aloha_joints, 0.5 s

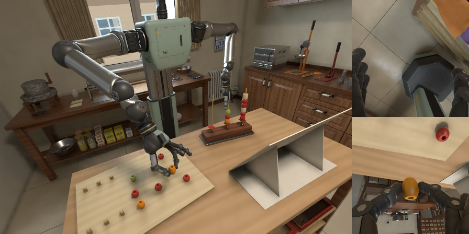R joints 94 64 -118 95 -33 -8 12, 645 -373 992, 53 15 -84, -28 96 0, 21, tips 0 -20 145, 23 89 140, 0 18 146, -23 86 140. L joints 62 93 -132 122 -12 -30 -146, 207 440 810, 17 2 -99, 49 -87 7, 126, tips 0 76 145, 23 -74 147, 0 -74 147, -23 -74 147. Torso joints 856. Base. Camera 1011 -546 1431, -75 44 -50, 55 83 -9
[1.086, 1.627, -2.306, 2.123, -0.211, -0.525, -2.555, 1.00, 0.000, 0.076, 0.145, 0.023, -0.074, 0.147, 0.000, -0.074, 0.147, -0.023, -0.074, 0.147, 1.639, 1.115, -2.051, 1.660, -0.584, -0.145, 0.204, 0.17, 0.000, -0.020, 0.145, 0.023, 0.089, 0.140, 0.000, 0.018, 0.146, -0.023, 0.086, 0.140, 0.856, 0.000, 0.000, 0.000]

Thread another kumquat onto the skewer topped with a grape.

[1.083, 1.616, -2.311, 2.114, -0.200, -0.524, -2.553, 1.00, 0.000, 0.076, 0.145, 0.023, -0.074, 0.147, 0.000, -0.074, 0.147, -0.023, -0.074, 0.147, 1.712, 1.021, -1.960, 1.909, -0.781, -0.310, 0.473, 0.05, 0.000, -0.017, 0.143, 0.023, 0.087, 0.141, 0.000, 0.012, 0.145, -0.023, 0.086, 0.140, 0.859, 0.000, 0.000, 0.000]
